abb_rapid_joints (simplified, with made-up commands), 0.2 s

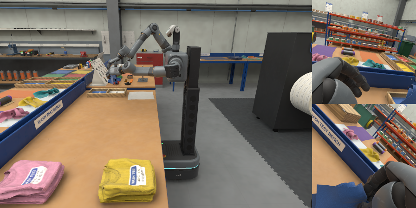R joints 149 31 -145 109 84 -14 94, 622 14 279, 10 3 -99, 96 26 10, 0, tips 16 44 121, 25 58 125, 6 60 125, -13 53 121. L joints 23 90 -30 128 49 -20 96, 586 180 278, 24 -75 -61, -97 -17 -18, 38, tips 17 -19 123, 26 -74 125, 6 -74 124, -15 -74 121. Torso joints 650. Base. Camera 300 1761 606, -4 -94 -35, -100 4 1
T_ROB_R: MoveAbsJ [148.6,31.0,-145.1,109.2,84.2,-14.4,93.8], v10, fine, tool0;
T_ROB_R: g_MoveTo 0.0;
T_ROB_R: Set_thumb [16.1,44.0,121.1];
T_ROB_R: Set_index [24.5,58.3,124.6];
T_ROB_R: Set_middle [5.6,60.3,124.9];
T_ROB_R: Set_ring [-13.1,52.9,121.3];
T_ROB_L: MoveAbsJ [23.0,89.6,-30.2,128.3,49.0,-19.7,96.2], v10, fine, tool0;
T_ROB_L: g_MoveTo 37.9;
T_ROB_L: Set_thumb [16.7,-19.3,123.2];
T_ROB_L: Set_index [26.0,-73.6,124.8];
T_ROB_L: Set_middle [5.6,-73.8,124.4];
T_ROB_L: Set_ring [-15.0,-74.1,121.1];
Set_torso [649.5];
Set_base [0.0,0.0,0.0];

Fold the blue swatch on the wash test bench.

T_ROB_R: MoveAbsJ [147.2,33.9,-142.2,108.6,86.2,-20.2,91.2], v80, fine, tool0;
T_ROB_R: Set_thumb [21.3,69.0,108.1];
T_ROB_R: Set_index [22.6,40.2,116.6];
T_ROB_R: Set_middle [5.6,48.7,119.7];
T_ROB_R: Set_ring [-13.3,53.6,121.3];
T_ROB_L: MoveAbsJ [25.4,82.3,-30.7,126.0,46.9,-20.5,97.6], v200, fine, tool0;
T_ROB_L: g_MoveTo 36.4;
T_ROB_L: Set_thumb [16.7,-20.4,123.2];
T_ROB_L: Set_index [26.0,-72.7,124.9];
T_ROB_L: Set_middle [5.6,-73.9,124.4];
T_ROB_L: Set_ring [-15.2,-74.9,121.1];
